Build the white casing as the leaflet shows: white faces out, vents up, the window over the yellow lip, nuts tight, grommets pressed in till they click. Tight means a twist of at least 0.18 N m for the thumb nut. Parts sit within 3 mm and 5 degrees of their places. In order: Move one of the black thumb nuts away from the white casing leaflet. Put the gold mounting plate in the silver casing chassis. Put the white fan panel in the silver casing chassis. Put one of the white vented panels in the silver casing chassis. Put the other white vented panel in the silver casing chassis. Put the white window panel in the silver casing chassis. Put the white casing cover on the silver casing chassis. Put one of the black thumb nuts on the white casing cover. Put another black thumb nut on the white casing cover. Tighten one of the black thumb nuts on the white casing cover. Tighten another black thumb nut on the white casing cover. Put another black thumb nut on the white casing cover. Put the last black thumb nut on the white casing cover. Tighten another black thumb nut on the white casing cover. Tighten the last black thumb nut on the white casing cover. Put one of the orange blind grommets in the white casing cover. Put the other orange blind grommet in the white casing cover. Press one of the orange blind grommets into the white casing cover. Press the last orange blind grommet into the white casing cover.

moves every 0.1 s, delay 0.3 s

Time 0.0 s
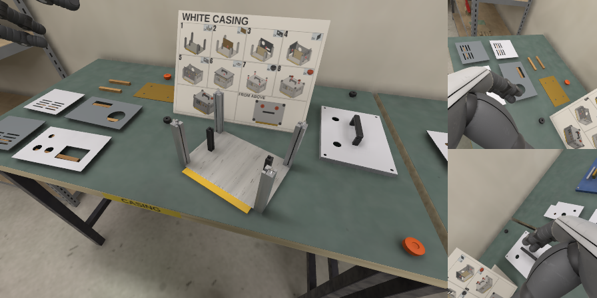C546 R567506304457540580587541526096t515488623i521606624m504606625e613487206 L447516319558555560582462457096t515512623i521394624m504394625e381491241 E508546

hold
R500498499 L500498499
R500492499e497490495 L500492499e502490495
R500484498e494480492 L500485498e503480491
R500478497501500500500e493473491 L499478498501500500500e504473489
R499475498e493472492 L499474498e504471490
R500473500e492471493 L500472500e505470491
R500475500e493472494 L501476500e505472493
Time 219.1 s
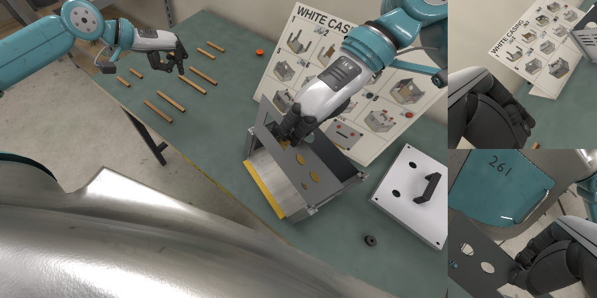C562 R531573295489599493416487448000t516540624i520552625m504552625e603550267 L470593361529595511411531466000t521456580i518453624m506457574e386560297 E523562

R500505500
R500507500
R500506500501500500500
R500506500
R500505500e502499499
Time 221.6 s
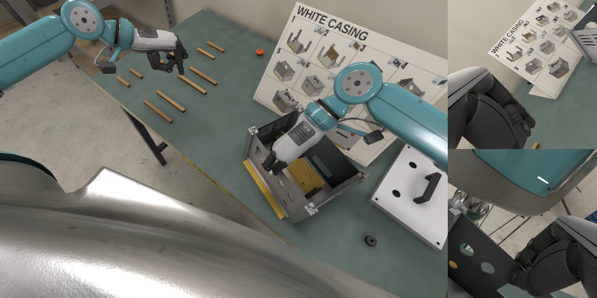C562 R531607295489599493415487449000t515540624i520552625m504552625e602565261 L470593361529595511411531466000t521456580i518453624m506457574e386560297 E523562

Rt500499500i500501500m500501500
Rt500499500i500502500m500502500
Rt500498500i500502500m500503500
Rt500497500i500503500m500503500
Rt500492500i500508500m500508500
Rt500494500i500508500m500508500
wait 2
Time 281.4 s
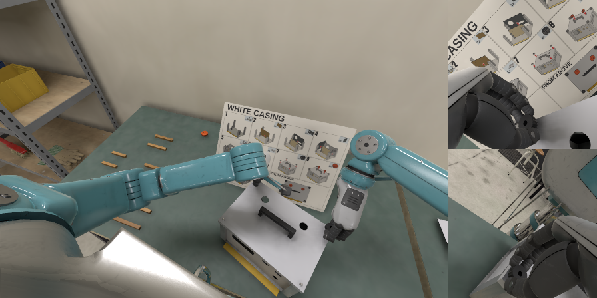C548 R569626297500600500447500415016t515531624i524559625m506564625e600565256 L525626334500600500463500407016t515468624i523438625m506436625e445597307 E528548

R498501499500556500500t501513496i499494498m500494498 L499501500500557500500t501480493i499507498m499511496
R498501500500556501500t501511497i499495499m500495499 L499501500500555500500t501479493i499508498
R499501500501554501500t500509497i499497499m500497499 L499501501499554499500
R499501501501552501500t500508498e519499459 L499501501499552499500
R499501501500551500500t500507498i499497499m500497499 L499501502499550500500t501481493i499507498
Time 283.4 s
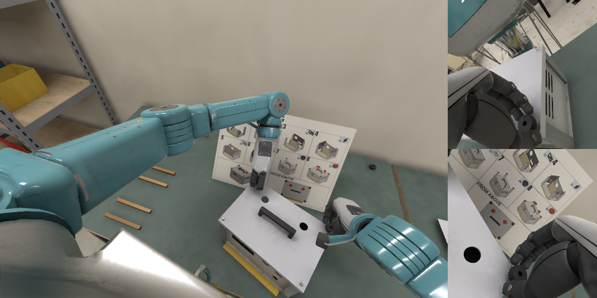C548 R567626298500600500532500595026t515525625i524564625m507568625e605592218 L525626335500600500514500599024t515472624i524434625m506432625e472568325 E528548

R500500499499450500500 L500500499500450500500m501499501
R500499499499445500500 L500500499500445500500t500501500
R501499500500446501500 L500500500499446499500
R502499501501448502500 L500499500499448499500e449509496
R501498501500449502500 L500499500500449499500
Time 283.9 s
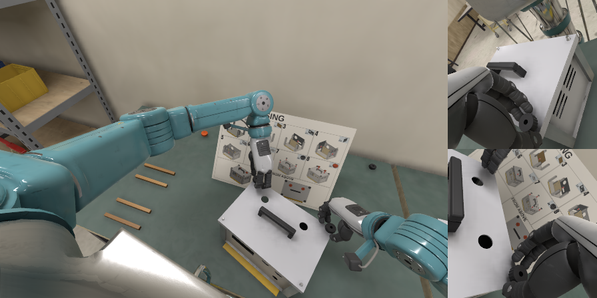C548 R567626298501600499480501598028t515525625i524568625m507568625e612584215 L525626335499600501464499593027t515474624i524432625m506432625e461571327 E528548

R501498501500448501500 L501500499500448499500
R500499500500447501500 L501500499499447499500e470521482
R500499500500445501500 L501500499500445499500e483537471
R500499500500443500500 L500500500501443499500e494539469
R500499500500442500500 L500499501501442499500
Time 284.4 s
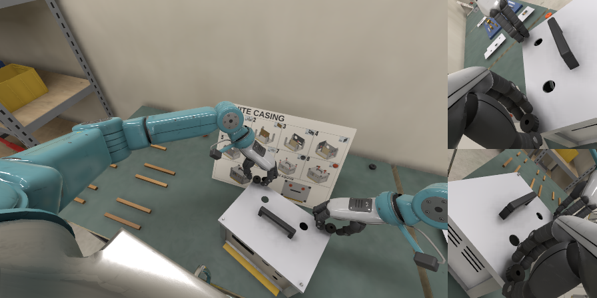C548 R568626298501600500409501541028t515525625i524568625m507568625e618573223 L525626335499600500403499524027t515474624i524432625m507432625e436575325 E528548

R500499499499443500500t500504500i500497500m499498500e474486547 L500499501501443500500t500498500i500503500m500503500
R501499500499443499500t500507500i500495500m499496500 L501499501501443500500t500496500i500505500m500505500
R502499500500447499500i500495500m500496500 L500499500501446500500m500505500
R500499500499466499500t500501499i500498500m500498500 L500500499501465500500i500501499m500502499
R499500500499490499500t500508497i499498499m500499499 L500500499501490500500t502484496i499506498m499506497
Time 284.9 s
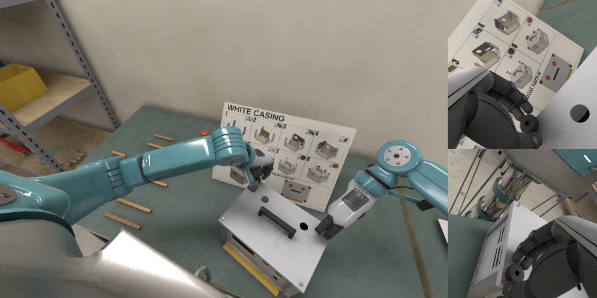C548 R568626297499600501418500443025t515527625i524567625m506567625e607570246 L525626335500600499429499430025t515474624i524433625m507433625e435592311 E528548

R499501500500520499500t501515495i499495498m500496498 L500501500500521501500t503473490i498512496m499511494
R499500499500544499500t501522493i499491497m500492497e524506473 L500500500500544501500t503476491i498510497m499510495
R499500499500555500500t503530488i498486495m499488495 L501500500500555500500t503474489i498511496m500511495
R499500500500557501500t504532486i498486495m499487494 L501500500500557500500t502472488i498513495m500512495
R499500500500557501500t504531487m499487494 L500499500500557499500t502470487i498514495
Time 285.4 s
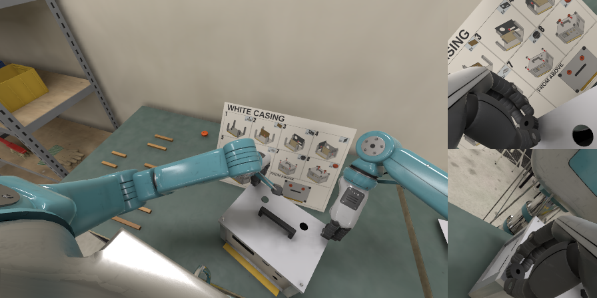C548 R568626298500600500431500428018t515530624i524563625m506564624e601568254 L525626334500600499444499417016t516469624i523438624m506438624e443598306 E528548

R499500501500556501500t504529488i498488496m499488495e524503455 L501500500500556499500t502472488i498513495
R499500501500555501500t504527489i498489496m499489495 L501500500499555499500t502474489i498512496m499511495
R499500501501554500500t503524491i498491497m500490496 L501500500499554500500t501476491i499511497m499510496
R498500501501554501500t502521493m500492497e505512464 L501500500499555500500t501478491i499510496m500509496
R498500501501553501500t502520494i498492498e491531468 L501500499500555500500t500480493i499510497m501508497
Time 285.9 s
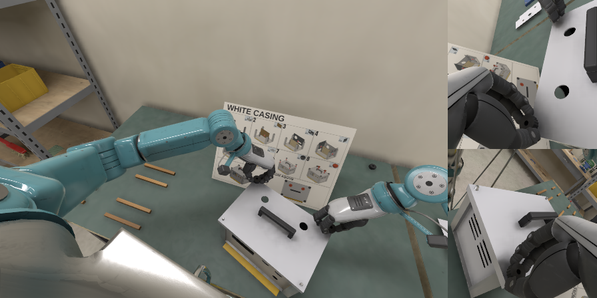C548 R568626297501600499402501522016t515531624i524561625m506563624e615571232 L525626334499600501400499504015t516469623i523438624m506438624e432584318 E528548

R499500502500555501500t502519494i498493498m500493497e482538476 L501500499500556500500t500481493i498509497
R500500502500557500500t503517495i499495499m500494498 L500500499500557500500t500482494i498507498m500507498
R501500502501558500500t502508498i500498499m500497499 L500500499500558500500t500492498i499503499m500503499
R501500502501557500500t501500500i501500500m499500500 L500500499500557501500t501500500i501500500m499500500
R501500502500542500500t500499500i500501500m500501500 L500499499500541501500t500501500i500499500m500499500
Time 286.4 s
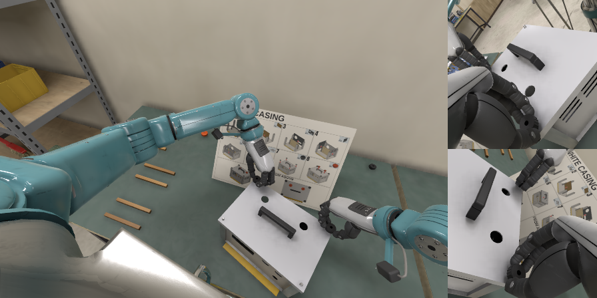C548 R568626297500600499464501593017t514530624i523561625m506563624e616580215 L525626335500600501449500586016t516469623i524438624m506438624e450576325 E528548

R501500501500520499500t500499500i500502500m500502500 L500499500500519501500t500501500i500498500m500498500
Rt500499500i500503500m500503500 Lt499501500i500498500m500497500
Rt501498499i500504500m500504500 L500500500500501501500t499501500i500498500
Ri500502500m500501500 Lt499501499
Ri500501500 L500500500
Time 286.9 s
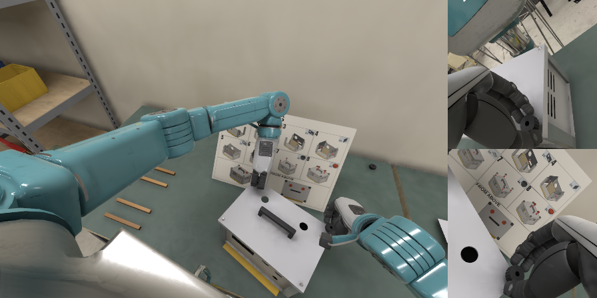C548 R568625298500600501531499595022t514527625i524563625m506565624e604594217 L525626334501600500514500599021t517472624i524436625m506436625e472569324 E528548

Rt500499500i500501500m501500500
Ri500502500 Lt500501500i500499500m500499500
R500500500500493500500m500501501 L500500500500493500500t499501501i500498500m500498500e493499503
R500500500499472500500i500502501m500501501 L500501500500473500500
R500500500499453500500 L500500500500453500500i500498501m501498501
R500500499500445501500t501501500m500501500 L500500500500444500500
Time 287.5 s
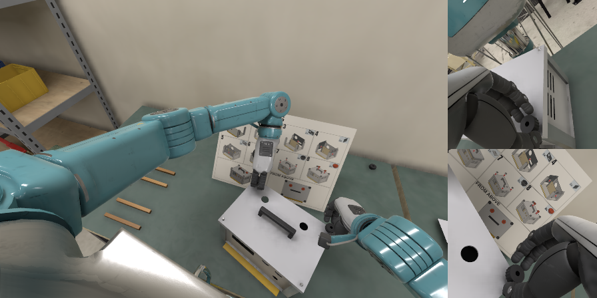C548 R568626298500600500531500595027t515525624i524566625m507567624e603594217 L525626334500600500514500599024t516473623i524434625m506434624e473569324 E528548

R500500499500444501500 L500500500500443499500
R500499500501445501500e520464516 L500500500500445499500e446513495
R501499501500447501500e514466526 L500500500499447499500
R502499501500448501500 L500500500499447499500t500501500
R500499500500446501500 L500500500500446499500e467514485
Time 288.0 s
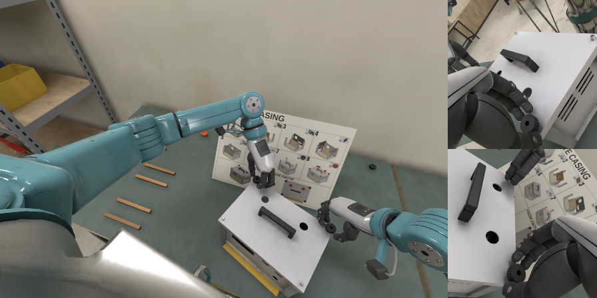C548 R568626297501600499456501590028t515525624i524568626m506568625e615581215 L525626334499600501441499581027t515474624i524432626m507432625e451576325 E528548

R499500499500445501500 L500500499500446499500e478522480
R500500500499445500500 L501500500500446499500
R500500500499445500500 L501500500500445499500
R500499500499444500500i500497500m500498500 L501499501501444500500t500499500i500503500m500502500
R500500499500443499500t500504500i500494499m500495500 L500499501501443500500t500496500i500506500m500505500
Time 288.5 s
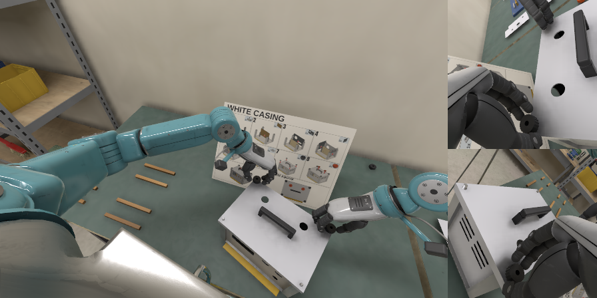C548 R568626298500600501401500514028t515526624i524568626m506569625e615572231 L525626334499600500400499497028t515475624i524432626m507432625e432583319 E528548

R500500499500444499500e472487538 L500500501501444500500i500506500m500505500
R501500500499461499500i500496500m500495500 L500500500501460500500t500496501m500504500
R501499500499485499500t500507498i499497499m500498498 L500500500501484501500t501498499i499502499m500501499
R500500500500515499500t502521493i498490497m499492496 L500500500501515501500t502488497i499505498m499504498
R500501500500540499500t503533486i497483493m499486493 L501501500500541501500t503480493i498509497m499508496
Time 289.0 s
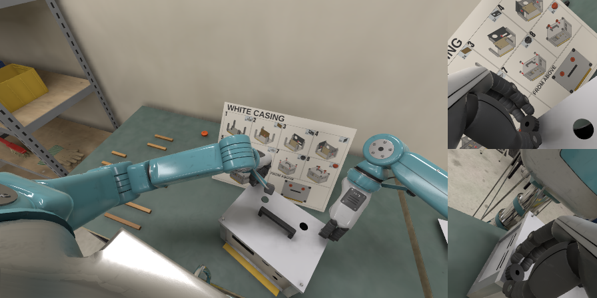C548 R568626297499600501436500423022t516527624i524563625m506565625e602568253 L525626335500600499449499414022t514473624i524436626m507436625e441596309 E528548

R499500500500553499500t504533486i497483493 L500500500500554500500t503475491i498511496m499510495
R499500500500557500500i497481493m500486494e530508457 L500500500500557500500t502473489i498513495m500511495
R500500500500557501500t505531487i497483494m500488495 L500500499500556500500t502472490i498515495m500511496
R500500500500555501500t505527489i498485495m500490496 L500499499499555500500t502473490
R500500500500554500500t505525491i497487496m499491497 L500499500499555499500t502474491i498514495
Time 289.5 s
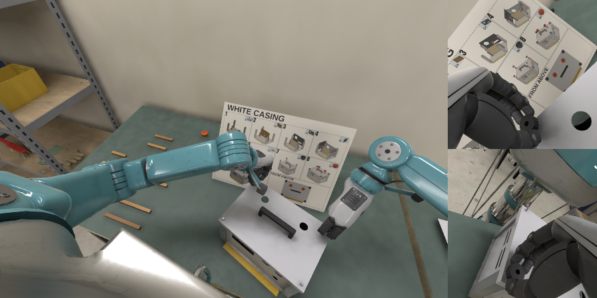C548 R568626298501600500414501449015t514531623i524562625m506561623e606570247 L525626334499600500424499435017t515471624i523439625m506439624e436592312 E528548

R500500500500554500500t505520493i498489496m499493497 L500500500499555499500t502477492i498512496m499510496
R499500500501554501500t504516495i498491497m499495498e508508463 L500500499500554500500t501482494i499510497m499507497
R499500500501554501500t503514496i498492497m500496498e495526466 L500500499500554500500t501485496i499508498m500506498
R499501500500555501500t503512497i498493498m500498500e483537473 L500500500500555500500t501488497i499507498m500504499
R500501500500556500500 L500500499500557500500t500489497
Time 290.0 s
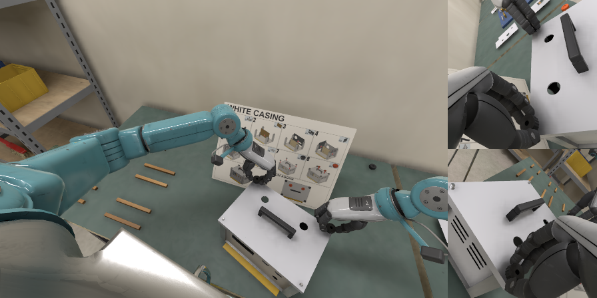C548 R568626298501600499411501545016t514530624i524562625m506561624e618572225 L525626334500600500404500529016t515470624i523439625m506439624e436580322 E528548

R500500501500557500500t502506499i500496499m500499500 L500500499500557500500t500494499i499504499m500502499
R500501501500558500500t501500500i501500500m500499499 L500500500500557501500t500499500i501500500m500500499
R500500501501546500500t500499500i500501500m500500499 L500500500500545501500t500500499i500499500m500499500
R500500500500524499500t500499500i500502500m500502500 L499500500501523501500t500501499i500498500m500498500
Rt501499500i500503500m500502500 L499500500501507501500t500502499i500498499m500497500
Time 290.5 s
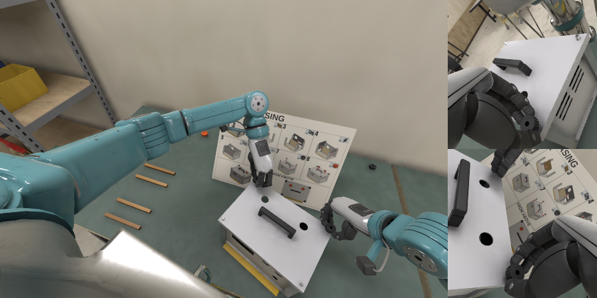C548 R568626298500600500490500599018t514529624i524562625m506562625e611587213 L525626334501600500473500596018t515472624i524439625m506439625e461573326 E528548

Rt501498500i500503500m500503500 Lt500502500i500497500m500497500
Rt501498499i500503500m500503500 Lt500503500i500497500m500497500
Rt501498499 Lt500501500i500496500m500497500
Rt501500500i500502500m500502500
R500500500500496500500m500502501 L500500500500496500500t500499501m500498501
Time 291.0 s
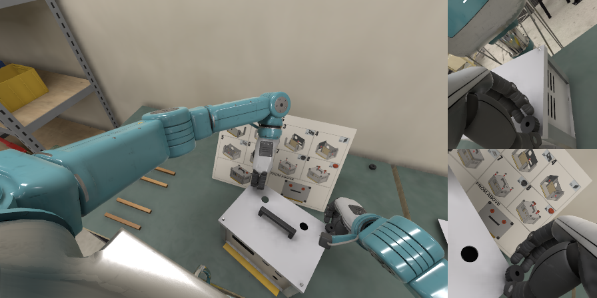C548 R568625298500600500531500595023t514526624i524565625m506564624e603594216 L525626334500600500515500599023t515474624i524435625m506436624e473569324 E528548

R500501500500477500500 L500500500500477500500e477505505
R500501500500456500500i500501500 L500501500500456500500
R500500500500445500500m500501500 L500500500500445500500
R499499500500443500500 L499500500500443500500e441516500
R500499500500445501500 L500500500500444499500
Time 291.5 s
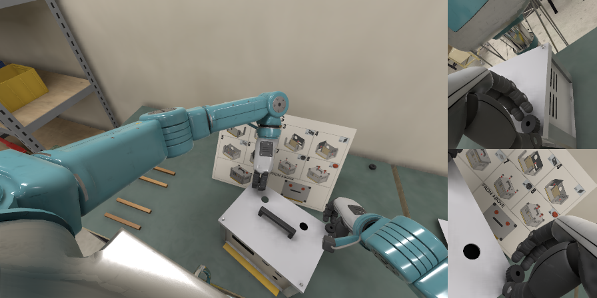C548 R568626298500600500518500598027t515525624i524567625m506567625e605592215 L525626334500600500501500600028t515475624i524432625m506432625e469569325 E528548

R501499500500447501500 L500500500500446499500
R501499500500447501500 L500499500499447499500
R500499500500446501500 L500499500499447499500e466513486
R499499500500445501500 L501500500500446499500e478527476
R499499500499444501500 L501500500501444499500
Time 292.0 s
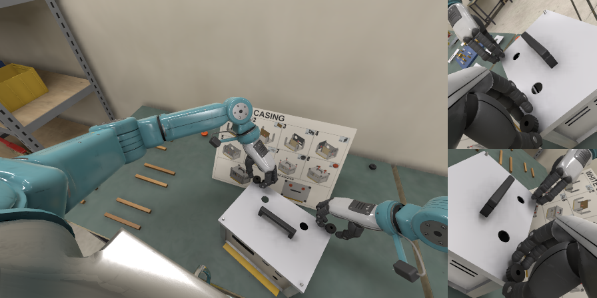C548 R568626297501600500428501569028t515525624i524568625m506568625e617577218 L525626334499600501417498556028t515475625i524431625m506432625e442577325 E528548

R500500500499443500500 L500500500501442499500e501530475
R500500500500443500500i500499500m500499500e476486548 L500499501501442499500t501498500m500501500
R500500500500443499500t500504500i500495500m500496500 L500500501500443499500t501494500i500504500m500505500
R501499499499443499500e473484540 L501500501500444500500m500505500
R501500499499459499500t500504500i500495500m500496500 L500499500501459500500t500499500i500504500m500505500
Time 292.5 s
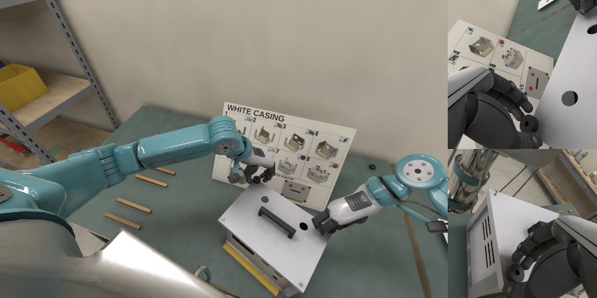C548 R568626297500600500403500477028t515525624i524568625m506568625e610574239 L525626334499600500408499460028t515474625i524431625m506432625e432588314 E528548

R501500500t500501500i499499500m501500500 L501499499t501496499i499500500m500501499
R500500500500512499500t501512497i499495498m500495498e507495496 L501500499501512501500t501489497i499502499m500503498
R499500500500538499500t502523492i498490496m500490495 L501501500500538501500t502481495i499506498m500507497
R499500500500553499500i498490496 L500500500500553501500t502479494i499508498m500509497
R499500500500557500500t503525490i498489496m499489495 L500500500500557500500t502475490i499509497m499511495
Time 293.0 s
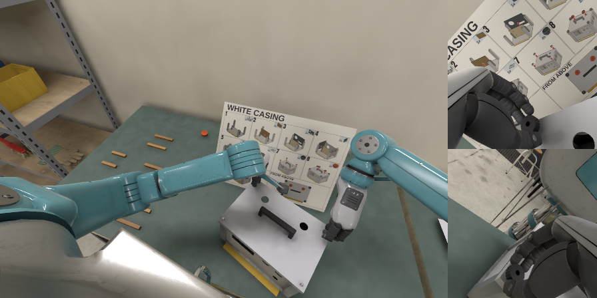C548 R568626297499600500447499415021t515528624i524563625m506564625e600568255 L525625335501600500462500407021t514473625i524435625m506437626e445599305 E528548

R499500500500556501500t504528489i498488496m499488495 L500500500500557500500t501474490m499512495
R499500501500555501500t504529488i498487495 L500500501499556499500t501475491
R499500501500554501500t504527488 L501499501499555499500t500477492i499508498
R500500501501554501500t504526490i498488496m500490496 L501499501499554499500t500478492i499507498m500511496
R499500501501554501500t503523491i498489496m500491496e509508463 L501500500499555499500t499480493i499506498m500510496
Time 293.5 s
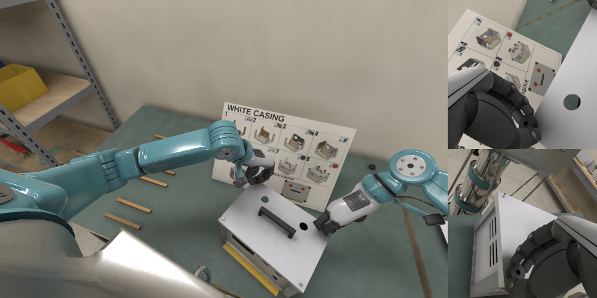C548 R568626297501600500401501486016t515531623i524561624m506562624e612571238 L525626334499600500405499469015t516469624i523438624m506438625e432587315 E528548

R498500501500554501500t503522492i498490497e496524466 L501500500500555499500t499481494m500509497
R499500501500554501500t503520493i498491497m500492497e481540472 L501500500500556500500t498484495i499505499m500508497
R500500501500556500500t503519493i498492497m500493497 L501500500500557500500i499504499
R500500501500558500500t502511497i499496499m500496499e471538494 L501500500499558500500t499491497i500502499m500504498
R500500502501558500500t500501500i500499500m500499500 L501500499499558500500t500499500i500501500m500501500
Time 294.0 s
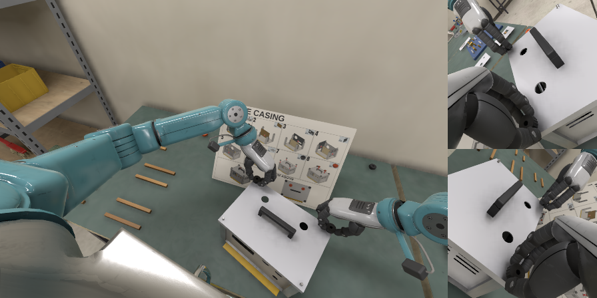C548 R568626298501600500433501575016t514531623i524561624m506562624e617576218 L525626334500600501421499561016t516469624i523438624m506438625e443578324 E528548

R501500501501548500500t500499500i500501500m500500499 L501499499500548501500t500501500i500499500m500499500
R501500501500526499500t501499500i500502500m500501500 L500499499500526501500t500501500m500498500
R500500500499508499500t501499500i500502500m500502500 Lt499501500i500498500m500498500
Rt501499500i500503500m500503500 Lt499502500i500497500m500497500
Rm500502500 Lt499502500m500497500
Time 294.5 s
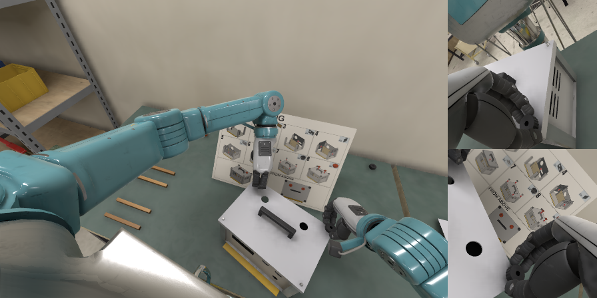C548 R568626298499600501524499597019t513528624i524562625m506563624e602595215 L525626334500600500507500600019t517471625i524437625m507437625e470570325 E528548

Rt501499499 Lt499502499i500500499
Li500501500
R500502500t500499500
Rt500499501i500502501m500502501 Li500499501
Li500498500m500499500
